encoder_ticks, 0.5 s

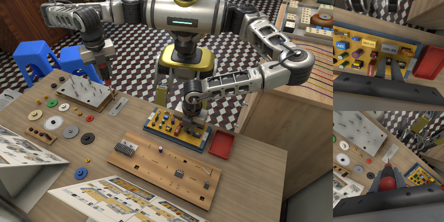R joints 96 67 -76 128 -76 104 -155, 328 -249 188, 0 0 -100, -61 79 0, 29. L joints 92 31 -107 109 86 -74 66, 394 92 21, 0 0 -100, 21 98 0, 15. Torso joints 369. Base. Camera 838 124 673, -61 -17 -77, -24 97 -2
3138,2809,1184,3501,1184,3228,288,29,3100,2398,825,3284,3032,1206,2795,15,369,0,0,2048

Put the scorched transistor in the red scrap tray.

3138,2809,1184,3501,1185,3229,289,0,3105,2399,830,3288,3038,1200,2796,0,369,0,0,2048
